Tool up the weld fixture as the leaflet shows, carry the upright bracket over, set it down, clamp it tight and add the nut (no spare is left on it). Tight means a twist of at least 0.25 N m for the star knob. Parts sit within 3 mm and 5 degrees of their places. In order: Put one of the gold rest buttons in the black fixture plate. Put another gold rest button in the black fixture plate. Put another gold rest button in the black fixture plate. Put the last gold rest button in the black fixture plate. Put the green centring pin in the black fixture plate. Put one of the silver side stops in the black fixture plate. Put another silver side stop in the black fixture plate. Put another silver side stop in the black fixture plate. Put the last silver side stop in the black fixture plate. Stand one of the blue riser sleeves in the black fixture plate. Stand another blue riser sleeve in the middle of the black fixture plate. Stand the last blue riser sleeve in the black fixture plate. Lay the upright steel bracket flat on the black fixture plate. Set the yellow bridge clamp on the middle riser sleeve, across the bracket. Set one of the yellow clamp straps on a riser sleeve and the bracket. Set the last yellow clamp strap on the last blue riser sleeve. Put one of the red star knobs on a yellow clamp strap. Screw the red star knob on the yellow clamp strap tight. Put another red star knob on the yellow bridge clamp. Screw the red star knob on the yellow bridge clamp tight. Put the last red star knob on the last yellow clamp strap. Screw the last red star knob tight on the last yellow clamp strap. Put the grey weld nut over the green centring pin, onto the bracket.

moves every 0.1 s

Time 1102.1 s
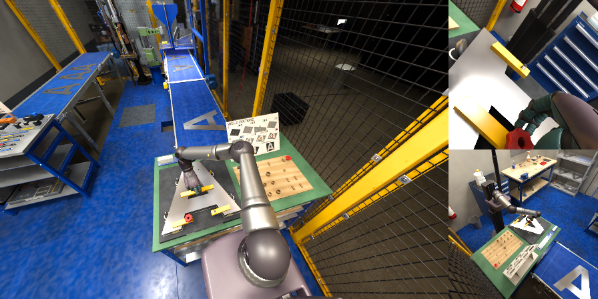C546 R454701363500600501534501406033t515522624i525570625m506570625r490543556l478541551e514616357

R501499500500575501500
R501499500500575501500
R501498500500575502500
R501498500500575502500
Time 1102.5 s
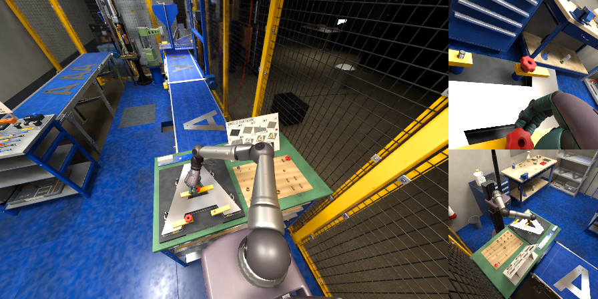C546 R453702363501600501463501407033t514522624i525570625m506571625r490543556l478541551e535618356

R501498500500575502500
R500498501500575502500
R500498501500571502500t505527492i497487497m500489497
R501498501500552502500t502509498i499496499m500496499
